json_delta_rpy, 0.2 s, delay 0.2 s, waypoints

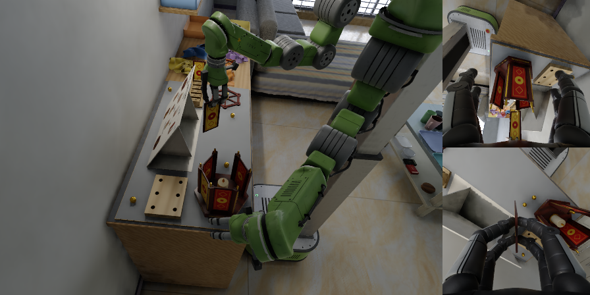R 481 28 1115, 0 -1 -100, -60 80 -1, 0, tips 18 -6 145, 18 7 146, -18 6 146, -18 -6 146. L 383 436 1005, 11 -48 -87, 97 23 0, 126, tips 18 74 147, 18 -74 147, -18 -74 147, -18 74 147. Base. Camera 475 736 1645, -4 -68 -74, -100 -3 8

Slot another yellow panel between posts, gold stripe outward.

{"right": {"position": {"x": -2.9, "y": 40.0, "z": 30.1}, "rotation": {"roll": 0.7, "pitch": 0.0, "yaw": 6.0}, "thumb": {"thumb_x": -0.6, "thumb_y": 29.6, "thumb_z": -20.9}, "index": {"index_x": 0.0, "index_y": -41.6, "index_z": -33.4}, "middle": {"middle_x": 0.0, "middle_y": -41.9, "middle_z": -33.7}, "ring": {"ring_x": 0.0, "ring_y": 40.9, "ring_z": -32.8}}, "left": {"position": {"x": -0.3, "y": 0.1, "z": 0.1}, "thumb": {"thumb_x": 0.0, "thumb_y": -0.1, "thumb_z": 0.0}, "index": {"index_x": 0.0, "index_y": 0.1, "index_z": 0.1}, "middle": {"middle_x": 0.0, "middle_y": 0.1, "middle_z": 0.1}, "ring": {"ring_x": 0.0, "ring_y": -0.5, "ring_z": 0.2}}, "base": {"forward": 0.2, "left": 0.8, "turn_left": 0.0}}
